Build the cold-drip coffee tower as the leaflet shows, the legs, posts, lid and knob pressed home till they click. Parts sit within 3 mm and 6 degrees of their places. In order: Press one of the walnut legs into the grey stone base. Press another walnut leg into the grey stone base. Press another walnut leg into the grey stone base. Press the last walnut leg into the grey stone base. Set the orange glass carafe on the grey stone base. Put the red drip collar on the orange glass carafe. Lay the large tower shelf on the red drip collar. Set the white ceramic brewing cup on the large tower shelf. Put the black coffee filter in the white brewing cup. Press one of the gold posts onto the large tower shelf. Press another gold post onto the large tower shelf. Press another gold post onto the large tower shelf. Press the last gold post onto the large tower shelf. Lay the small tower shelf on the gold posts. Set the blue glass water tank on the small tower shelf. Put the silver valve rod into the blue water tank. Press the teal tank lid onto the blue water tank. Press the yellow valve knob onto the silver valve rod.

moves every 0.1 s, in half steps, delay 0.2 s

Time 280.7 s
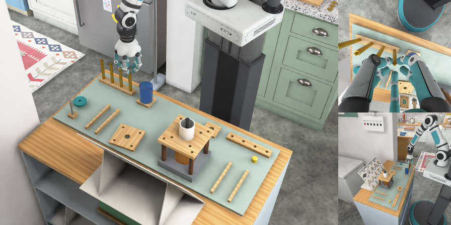C545 R460797608500600501537501407027t500479647i520493646m513517647r488517647l480494646e508648634

R502528500
R502528500
R502528502
R500522504
R500514504
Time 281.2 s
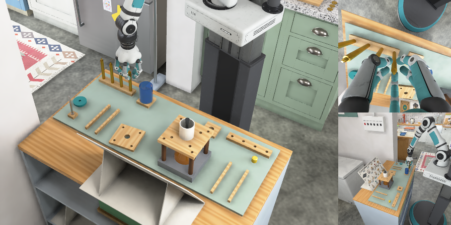C545 R460805607500600501537501407027t500479647i520493646m513517647r488517647l480494646e503652631

hold
hold
hold
R500500502t500504500i497501500m497496499r502497500l503501500
Rt500505500i496502500m496495499r502496500l504501500
Rt500505500i496502500r503496500l504501500
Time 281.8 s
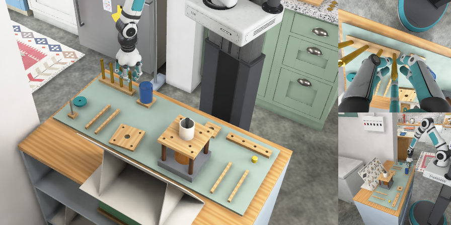C545 R460808608500600501537501407027t500479647i520493646m513517647r488517647l480494646e501655630

R502498502t500505500i495502500m497496500r503496500l505501500
Rt500505500i495502500m497496500r503496500l505501500
Rt500505500i495502500r503496500l505501500
Ri495502500m497496500r503495500l505502500
Rt500500499i495502499m500500499r500499499l500500499
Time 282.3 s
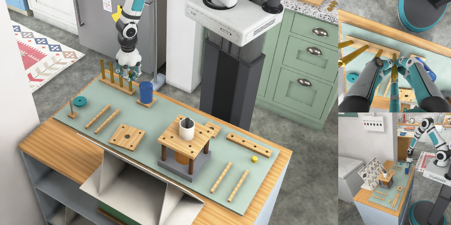C545 R460808608500600501537501407013t500486647i514495647m508511647r491512647l485495647e501655630

Rt500504498i496501498m497496498r503496497l504501498
Rt500508496i492502495m494492495r506492494l508503495
Rt500511494i488504492m492489492r509488492l513505492
Rm492489492r509488492
hold
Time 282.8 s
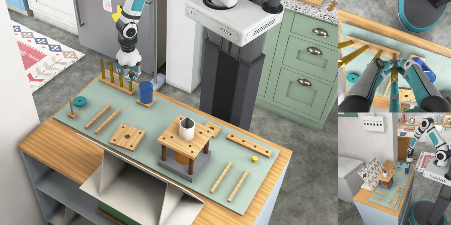C545 R460808608500600501537501407011t500487647i512496647m507510647r492511647l487495647e501655630

Rt500509495l512504493
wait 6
R500496502
R502492504
R502490504
R500488502
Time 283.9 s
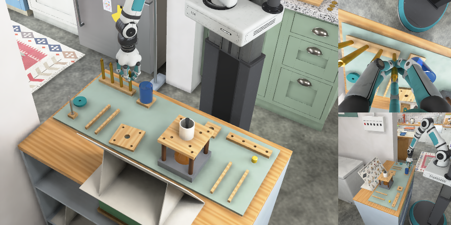C545 R460807608500600501537501407009t500488647i511497647m507510647r492511647l488496646e501655630

R500488502
R500486502
R500486502
R502488502
R502492502
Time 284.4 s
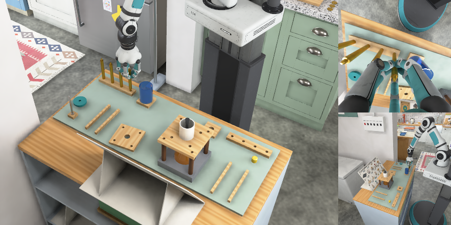C545 R460805608500600501537501407009t500488647i511497647m507510647r492511647l488496646e503653631

R500494502
hold
hold
hold
R502482502
R500464500
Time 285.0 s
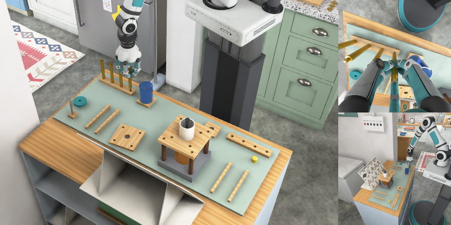C545 R460803608500600501537501407009t500488647i511497647m507510647r492511647l488496646e504652631

R500448500
R502438502
R502432500m493489492l511505494
R502432498
R500434496
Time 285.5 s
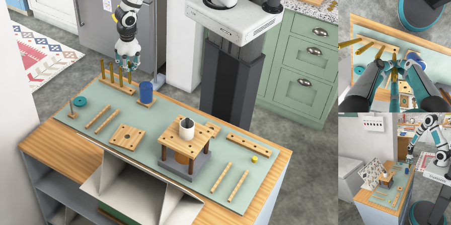C545 R460793608500600501537501407009t500488647i511497647m507510647r492511647l488496646e510646635

R499438490
R504450472
R511466451
R517480441
R516488439
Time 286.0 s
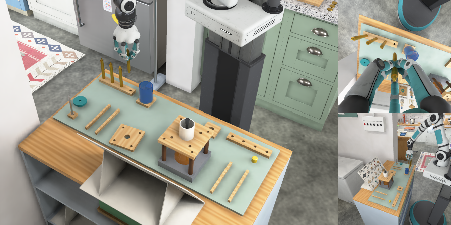C545 R460776604500600501537501407009t500488647i511497646m507510646r492511647l487496646e520640639

R518490439
R519490441
R519490441
R518492439
R518492439
